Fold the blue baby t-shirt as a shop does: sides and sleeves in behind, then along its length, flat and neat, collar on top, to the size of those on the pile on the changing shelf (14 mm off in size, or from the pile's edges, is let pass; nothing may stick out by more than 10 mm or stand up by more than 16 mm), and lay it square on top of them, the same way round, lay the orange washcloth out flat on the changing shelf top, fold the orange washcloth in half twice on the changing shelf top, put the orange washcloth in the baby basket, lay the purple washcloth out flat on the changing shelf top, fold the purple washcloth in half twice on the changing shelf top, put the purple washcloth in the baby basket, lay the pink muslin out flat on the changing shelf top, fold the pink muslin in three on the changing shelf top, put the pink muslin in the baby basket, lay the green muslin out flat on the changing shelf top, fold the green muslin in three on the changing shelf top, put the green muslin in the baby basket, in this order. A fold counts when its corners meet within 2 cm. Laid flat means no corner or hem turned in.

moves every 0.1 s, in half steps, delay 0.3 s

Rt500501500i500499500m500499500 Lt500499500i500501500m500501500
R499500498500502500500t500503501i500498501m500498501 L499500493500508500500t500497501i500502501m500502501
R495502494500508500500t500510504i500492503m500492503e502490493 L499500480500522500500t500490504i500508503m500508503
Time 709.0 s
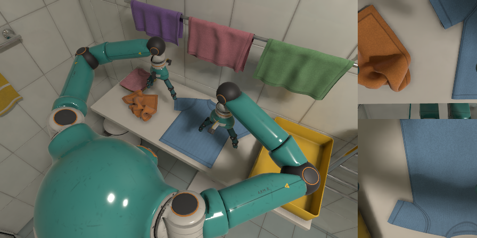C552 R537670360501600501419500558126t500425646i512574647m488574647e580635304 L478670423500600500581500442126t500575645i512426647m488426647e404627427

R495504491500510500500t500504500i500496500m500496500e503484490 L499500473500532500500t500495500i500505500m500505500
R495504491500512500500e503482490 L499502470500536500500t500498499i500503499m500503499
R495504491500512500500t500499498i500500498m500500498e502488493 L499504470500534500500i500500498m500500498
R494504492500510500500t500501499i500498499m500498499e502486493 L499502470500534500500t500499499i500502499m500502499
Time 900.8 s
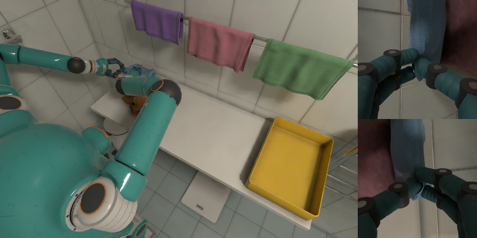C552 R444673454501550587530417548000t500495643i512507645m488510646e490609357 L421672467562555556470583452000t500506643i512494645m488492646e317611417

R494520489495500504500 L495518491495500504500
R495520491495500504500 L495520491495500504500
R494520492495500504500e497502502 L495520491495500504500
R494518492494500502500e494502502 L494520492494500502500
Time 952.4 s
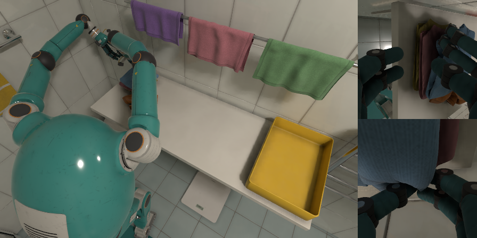C552 R442683490530590531423504563000t500493643i512508646m488506645e467621412 L412673499563576481565436459030t500524646i512477647m488477646e343642444

R500488497505500509500m500495498
R502494499504500505500t500507497
R502498499501500502500i500493498m500494498
Rt500507497i500492497
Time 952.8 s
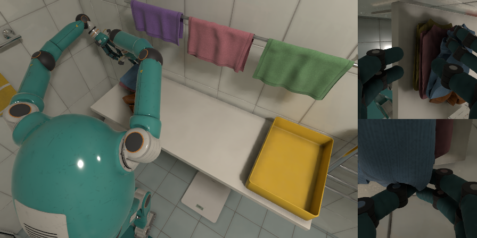C552 R442680490523591535423495563000t500493644i512508646m488506645e473618411 L412673499563576481565436459030t500524646i512477647m488477646e343642444

Rt500508497
Rt500508496m500494497
Rt500509496i500492497
Rm500493497
Rt500509496i500491496
hold
Rt500509495
Rt500509496i500490496m500496498
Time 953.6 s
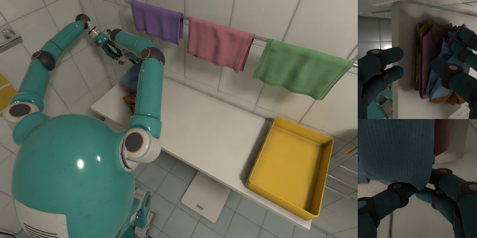C552 R442680490522591536423494563000t500494644i512508646m488504645e474617411 L411673499563576481565436459030t500524646i512477647m488477646e343642444

hold
R500498500501500502500 Lt500503500i500497500m500497500
R501490494509498505500 L500498500
R503480488516498510500 L502494499501500502500t500504500i500496500m500496500
R506478482517498512500 L506494498502500503500t500503500i500497500m500497500
R506478482517496515500 L510494497502500503500t500504500i500496500m500496500
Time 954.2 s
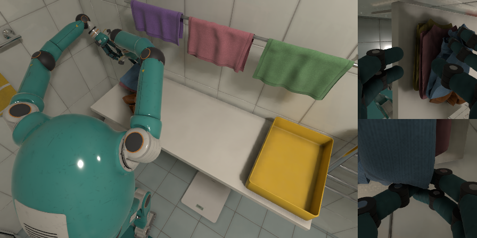C552 R442680490522591536423494563000t500495644i512508646m488501644e474617410 L411673499563576481565436459031t500525646i512476647m488477646e343642444

R505480481517496515500e553470473 L510496497i500496500m500496500
R507482479518498513500 L512498496502500503500t500503500i500496500m500496500
R507484477518498513500 L513498494504500505500t500504500i500496500m500495500
R507484477520498512500 L516498495505500506500t500504500i500497500
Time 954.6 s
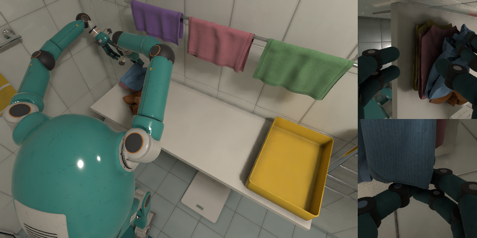C552 R443675486512586549423477559000t500495644i512508646m488501644e488610405 L413672499561577482566438458041t500530646i512471647m488472647e343641444

R508486475519500511500 L522502495503500508500t500506500i500495500m500495500
R508488475519500511500 L526502494505500509500t500504500
R509488473519500511500 L531502493505500509500t500506500i500494500m500494500
R510490471520500512500 L534502491505500506500t500503500i500496500m500496500
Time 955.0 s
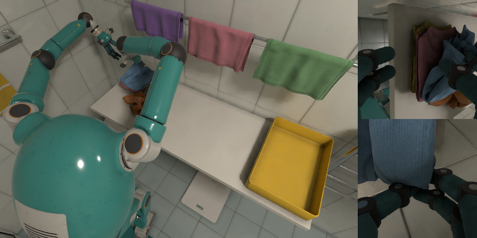C552 R444672481504579561425462554000t500495644i512508646m488501644e498605399 L416672498558580484568441457050t500534646i512467647m488467647e344640444

R510490471520500512500 L538504490505500506500t500506500i500493500m500494500
R510492471517500512500 L538504490505500509500i500495500m500495500
R505494481511500507500 L523502494
hold
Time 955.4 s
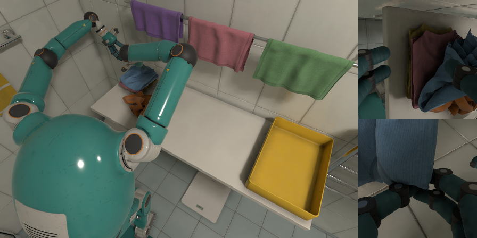C552 R445669475497569572428448547000t500495644i512508646m488501644e507605394 L422673496554583487572447455061t500540646i512462647m488461647e348638444

L498502501
hold
hold
hold
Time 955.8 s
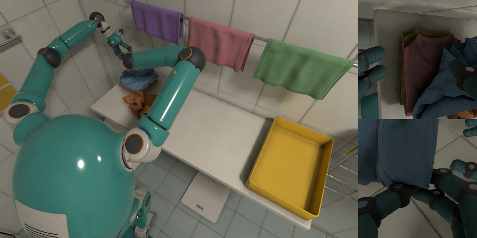C552 R446668472494564576431442543000t500495644i512508646m488501644e510605392 L427673495551586489574450454069t500543646i512458647m488457647e351638444

L498500501496498488500t500501500i500499500m500499500
R500500500 L496502501490498477500t500502500i500498500
L494504502486498473500
L498504501486498473500m500498500
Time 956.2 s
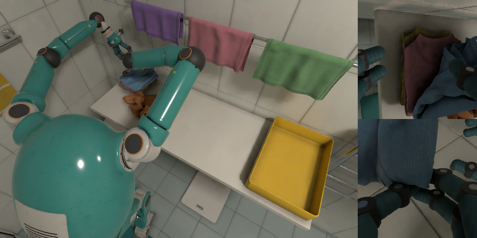C552 R446668472494565576431443544000t500495644i512508646m488501644e510605392 L427673495551585488573449454069t500544646i512457647m488457647e350639444

L498504501486496473500t500501500i500499500
L497504502487496474500t500501500i500499500
L497504502488496472500t500501500
L497504500488498472500t500502500i500498500m500499500
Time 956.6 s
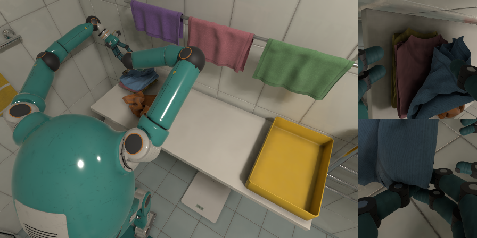C552 R446668472494565576431443544000t500495644i512508646m488501644e510605392 L426673495567572481562432461072t500545646i512456647m488456647e346645444

L497506500487498474500t500501500
L498504501487498474500i500499500m500499500
L500504500492498483500
hold
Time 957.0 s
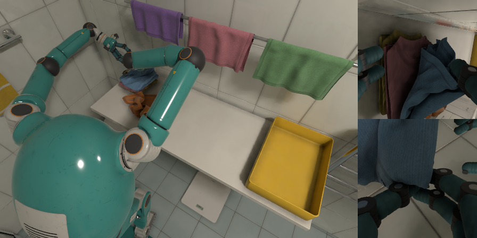C552 R446668472494565576431443544000t500495644i512508646m488501644e510605392 L426674496579557477550419469074t500546646i512455647m488455647e343651444

L500498500
hold
hold
hold
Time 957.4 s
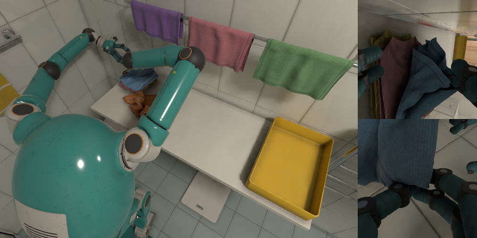C552 R446668472494565576431443544000t500495644i512508646m488501644e510605392 L426674496586545475540412475075t500547646i512454647m488454647e342655443

L502500499
L503500498
hold
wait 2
R496502508495500497500e484490505 L482498509503502508500
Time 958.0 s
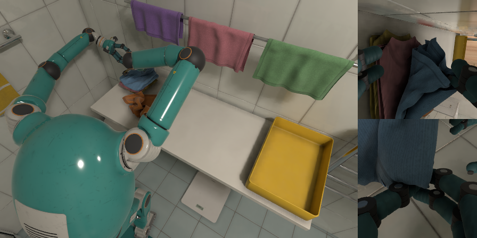C552 R446668472495565576431443544000t500495644i512508646m488501644e510605392 L426674495586546475540412475075t500547646i512454647m488454647e342655443

R491504517489500493500e470486511 L465494517507504515500
R487504523488500492500 L459490520507504518500
R491508520487500493500 L461496518508504519500
R492504519487500493500 L465494517508504519500
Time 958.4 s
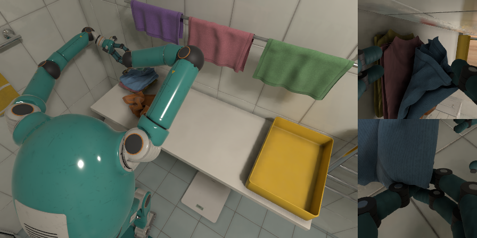C552 R445668474496567574429446546000t500495644i512508646m488501644e506604393 L423673497583551476544415472076t500547646i512454647m488454647e343652444

R491506517488498492500 L471494515508504519500
R489506519488498492500 L477494513508504519500
R491506517487500493500 L480496511507504518500
R492506516488500494500 L483500508504502512500
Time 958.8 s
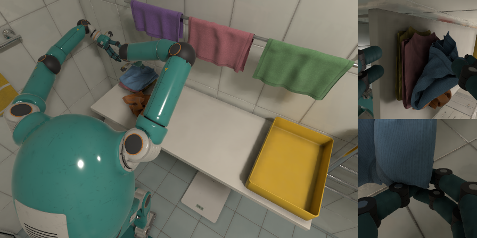C552 R444670478500574567426455550000t500495644i512508646m488501644e500604397 L415673501574563477554423466076t500547646i512454647m488454647e347646444

R492508516489500493500 L485500507
R492508516489502493500 L488500504502500503500
R491508515489502493500 L488500504
R491508515489502493500e466506515 L491500505502500503500
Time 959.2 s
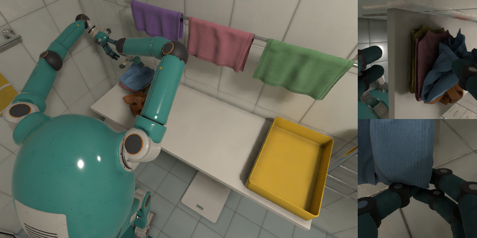C552 R442671481503579561424462553000t500495644i512508646m488501644e496605400 L411672503568570478560429463076t500547646i512454647m488454647e351642445

R493508513487502493500e464506513 L492500503
R493508513487500493500 L494500502
R493510513489500493500 L494502502501500502500
R493510513489502493500
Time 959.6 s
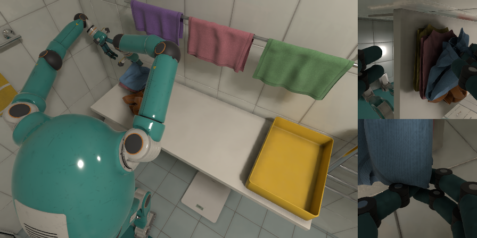C552 R441673485509585553423472558000t500495644i512508646m488501644e487607404 L409672504567571479561431461076t500547646i512454647m488454647e351641445

R493512513488502492500
R491512515488502489500
R490512513488502489500
R492512512490502490500
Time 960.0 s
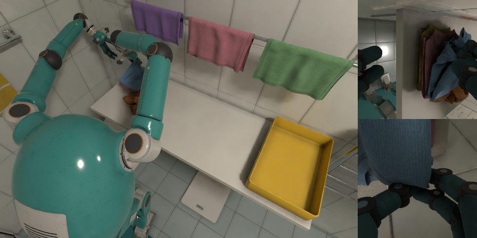C552 R439675488514588545422482561000t500495644i512508646m488501644e480611407 L408673504566572479562432461076t500547646i512454647m488454647e351641445

R493512511491502492500
R494508505493502495500t500509495
hold
hold
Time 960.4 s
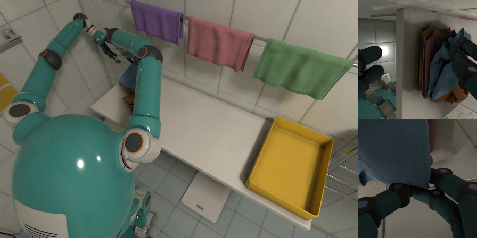C552 R438678490522590537422493563000t500495644i512508646m488501644e470616410 L408673504566572479562432461076t500547646i512454647m488454647e351641445

hold
R501500502
R501502502
R503508500 L503500500
R506514501 L504502499
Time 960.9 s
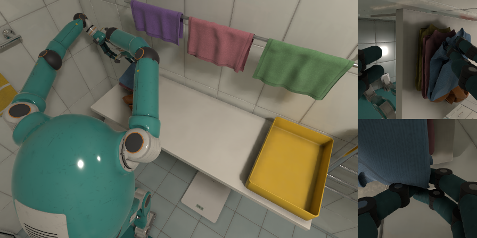C552 R437678490522591536423494563000t500495644i512508646m488501644e469617411 L408672504566572479562432461076t500547646i512454647m488454647e351641445

R507514502 L506502498
R507514502 L506502498
R507512499 L506502498
R509512498 L504502499
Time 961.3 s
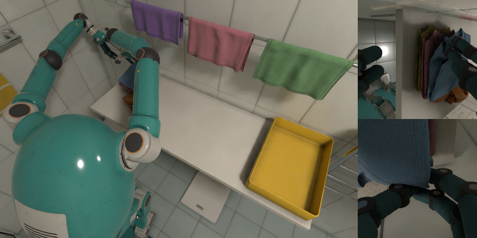C552 R438680491523591536423494563000t500495644i512508646m488501644e470618411 L409673504566572479562432461076t500547646i512454647m488454647e351641445

R509510495 L506502498
R509510495 L506502498
R510508497 L506504498
R512508496 L509504498
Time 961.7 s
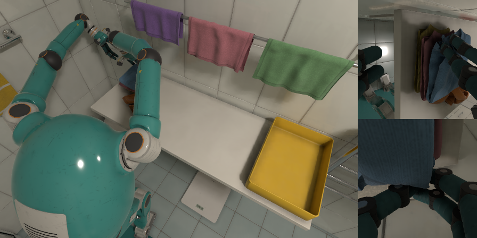C552 R440682491522590536423494563000t500495644i512508646m488501644e471619411 L410673504566572479562432461076t500547646i512454647m488454647e350642445

R512506493 L509502498
R511504491 L508502497
R506502495
hold
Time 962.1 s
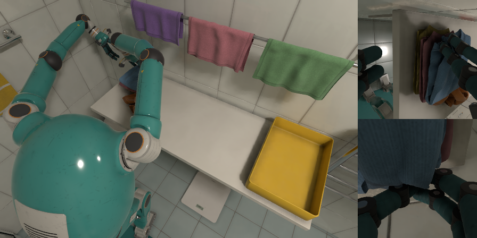C552 R442684490522590536423494563000t500495644i512508646m488501644e474619411 L411674503566572479562432461076t500547646i512454647m488454647e350642445

hold
hold
R503502498t500509496
R505502496t500505498i500493498m500500499e503494498
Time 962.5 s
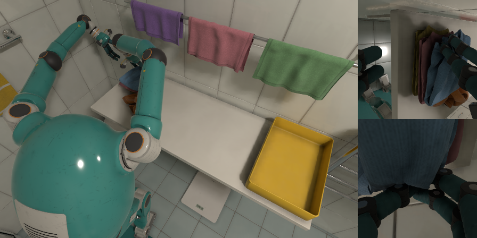C552 R443685489522591536423494563000t500495644i512508646m488501644e476618411 L412674503566572479562432461076t500547646i512454647m488454647e350643445

R508502497t500497500i500499499m500506501e503492498
R506500495t500493501i500503500m500510502
R505500496t500491502i500505500m500511503
R504502499t500491502i500505500
Rt500494501i500506500m500506501
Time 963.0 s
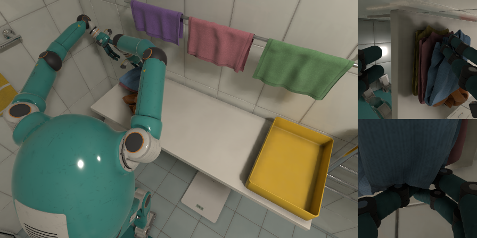C552 R444685488522591536423494563000t500493644i512509646m488504644e477617410 L412674503566572479562432461076t500547646i512454647m488454647e350642445

R502500499t500497500i500506500m500503500
hold
hold
Ri500502501
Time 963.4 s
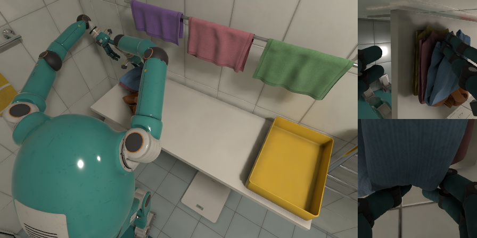C552 R445685487522591536423494563012t500484646i512513646m488513647e477617410 L412674503566572479562432461076t500547646i512454647m488454647e350642445

R500496500i500499501
R500494500i500498500
R501492502i500497500
R500490503
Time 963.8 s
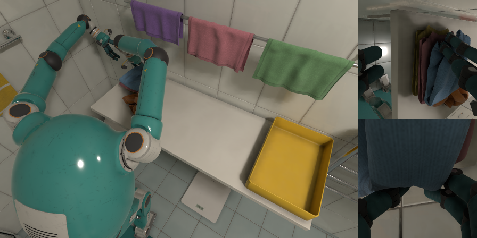C552 R445685487522591536423494563016t500484646i512518647m488515647e478616410 L412674503566572479562432461076t500547646i512454647m488454647e350642445

R500490503
R500494503
hold
R500500500
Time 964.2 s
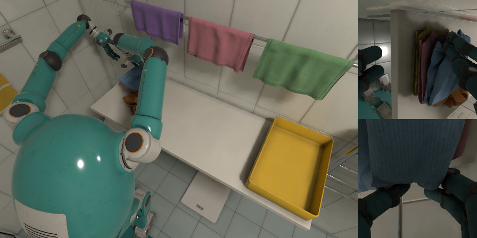C552 R445683488522591536423494563015t500483646i512515647m488515647e477616410 L412674503566572479562432461076t500547646i512454647m488454647e350642445

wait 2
R502500503
R504500505
R504500505
R502500506
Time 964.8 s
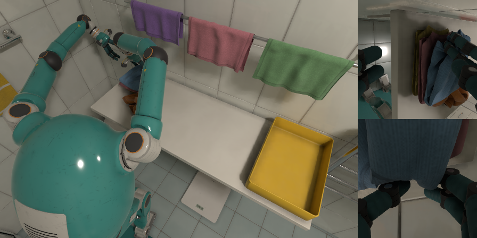C552 R445683488522591536423494563014t500483646i512515647m488515647e477616410 L412674503566572479562432461076t500547646i512454647m488454647e350642445

R503500508
R503500508
R505500506
R504500505
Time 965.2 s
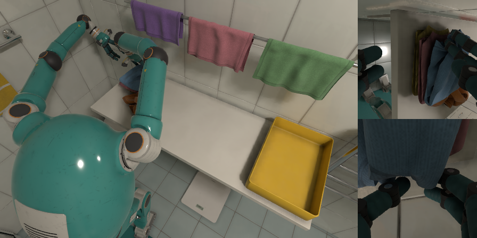C552 R446683489522591536423494563014t500483646i512515647m488515647e477617410 L412674503566572479562432461076t500547646i512454647m488454647e350642445

R502500503
hold
hold
Rt500502499i500498499m500499499
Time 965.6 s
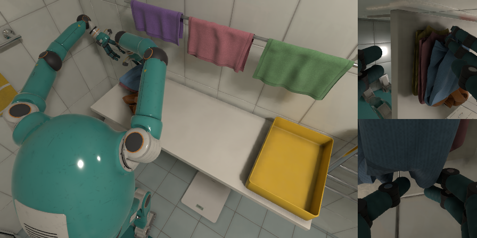C552 R447683490522591536423494563014t500483646i512515647m488515647e477617410 L412674503566572479562432461076t500547646i512454647m488454647e350642445

R498500501t500506498i500495498m500496498
R498502501t500501500i500499500m500499500
Rt500503499i500498499m500498500
Rt500507497i500495498m500495498
Rt500501501i500499501m500499501
Rt500500501i500500501m500499500
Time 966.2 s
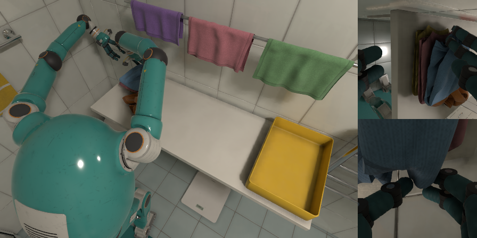C552 R447683491522591536423494563008t500487644i512512646m488513645e477618410 L412674503566572479562432461076t500547646i512454647m488454647e350642445

Rt500504499i500496499m500497499
Rt500510496i500492497m500492497
Rt500507497i500494498m500495498
Rt500506497i500495498m500495498
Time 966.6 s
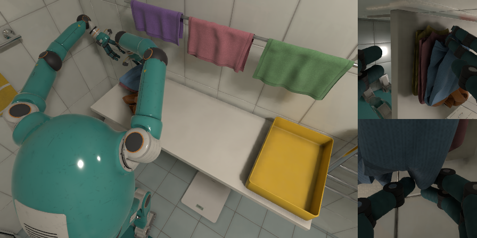C552 R447683491522591536423494563005t500489645i512511646m488511646e477618410 L412674503566572479562432461076t500547646i512454647m488454647e350642445

R497500500t500504498m500497499
Rt500505498i500494498m500496499
hold
R500502500
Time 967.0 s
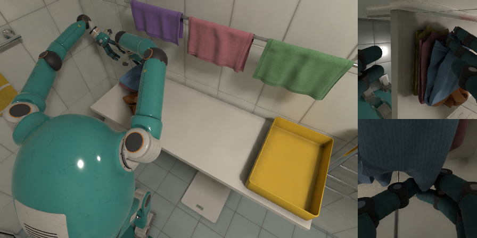C552 R447683491522591536423494563000t500495642i512507645m488505643e477618410 L412674503566572479562432461076t500547646i512454647m488454647e350642445

Rt500506498i500493498m500496499
Ri500493497
hold
Rt500507497i500492497m500496499
hold
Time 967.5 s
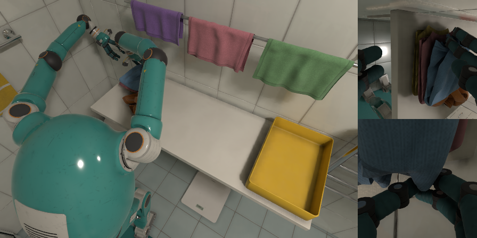C552 R446683490522591536423494563000t500496643i512507645m488504644e476618410 L412674503566572479562432461076t500547646i512454647m488454647e350642445

Rm500495498
Ri500492497
Rt500507497
hold
R500498500
R500492497502500503500m500495498
R499486496505498506500i500491496
R499484493507498505500
R499484493507498505500t500508496
R499484493507498505500
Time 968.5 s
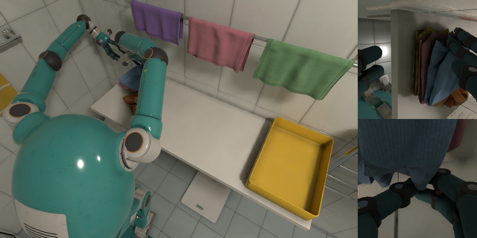C552 R446682490520590538423491563000t500496643i512506646m488503644e479616410 L412674503566572479562432461076t500547646i512454647m488454647e350642445

R501484494506498508500
R501484494506498508500e517480489
R501486494507498505500e515484490
R499492496e508490494
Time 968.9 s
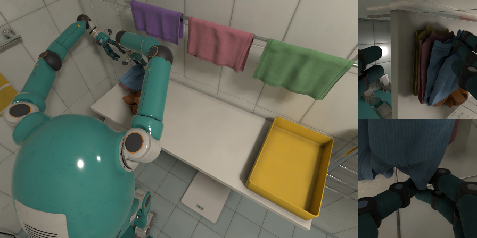C552 R446678489516589543422485561000t500496643i512506646m488503644e483613408 L412674503566572479562432461076t500547646i512454647m488454647e350642445

hold
hold
hold
R502496496504500505500 L509500495501500502500t500499500i500501500m500501500
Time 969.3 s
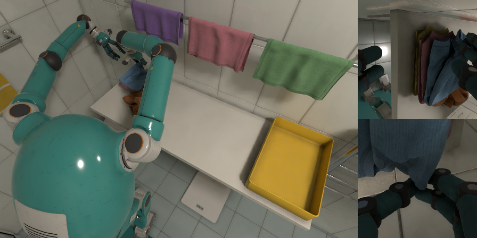C552 R446676488514588545422481560000t500496643i512506646m488503644e485610406 L412674503566572479562432461076t500547646i512454647m488454647e350642445

R504492489509500508500 L518502491501500504500t500495500i500503500m500504500
R506490485513500510500 L524502488t500497500m500503500
R503492485513500510500 L524502488502500503500t500496500i500504500m500504500
R504490486512500508500 L521502488t500498500m500502500
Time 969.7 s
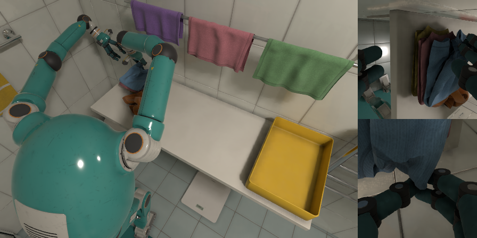C552 R446676487511587548423477559000t500496643i512506646m488503644e488609405 L414674502565573480563433461073t500545646i512455647m488455647e349643445

R504490486512500508500 L520502489502500503500t500495500i500503500m500504500
R504492486510500510500 L521502488502500503500t500498500i500503500m500502500
R503494485510500510500 L523502487502500503500t500496500i500504500m500504500
R503492485513500510500 L523504490502500503500t500499500i500503500m500502500
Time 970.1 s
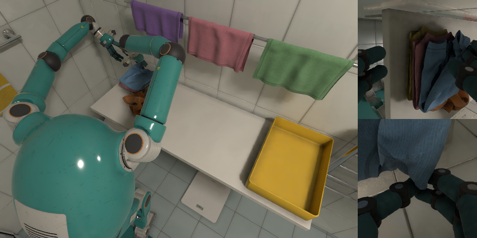C552 R447674484505583556424466556000t500496643i512506646m488503644e495606401 L419675499563575481564435460065t500541646i512459647m488459647e348643444

R503492485513500510500 L523504490t500495500i500503500m500504500
R504492486510498510500 L521502488501500502500t500498500m500502500
R503492488510498510500 L520502489501500504500t500494499i500505499m500504499
R501494492 L512502493t500501500i500501500m500501500
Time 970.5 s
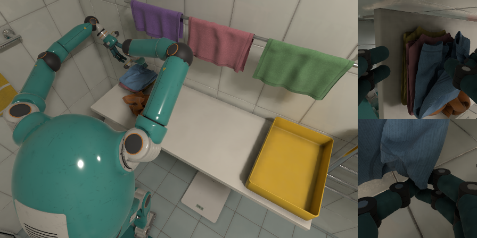C552 R447672481499577563427456553000t500496643i512506646m488503644e501605397 L424675497562576482566437459059t500538646i512462647m488462647e348643445

hold
R500500500 L498500501
Lt500501500
hold
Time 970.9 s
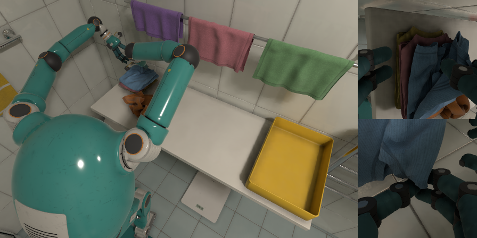C552 R448671479495574567429451550000t500496643i512506646m488503644e505605395 L427676495560578482567439458054t500535645i512465646m488465646e349643445

R500500503499500498500 L494498502t500503500i500497500m500497500
R496500508493500495500e479492506 L477496510499500496500
R492502512491500492500 L464492519498500494500t500505500i500495500m500495500
R488502514490500490500 L458494521496500495500t500503500
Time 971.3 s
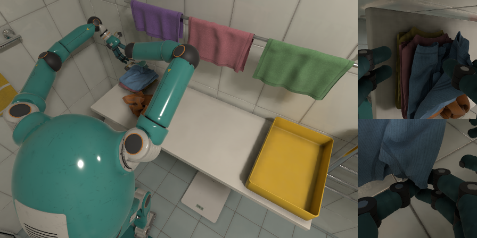C552 R448671479496575567429451550000t500496643i512506646m488503644e505605395 L426676496560578482567439458057t500538646i512464647m488464647e349643445

R490502513488500492500 L461492518496500495500t500505500i500495500m500495500
R492502512488500492500 L467494516496500495500
R491504515488500492500 L470496514498500497500t500505500i500495500m500495500
R488504514488500492500 L476498512498500497500
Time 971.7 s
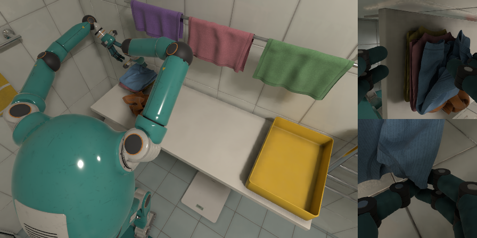C552 R446671482500579562426459553000t500496643i512506646m488503644e500604397 L419674499563575481565435460065t500542646i512459647m488459647e348643445

R490504513488502489500 L477498510499500496500
R490504513488502489500 L482498509
R488504514490502490500 L483500508
R488506514491502492500 L489500506
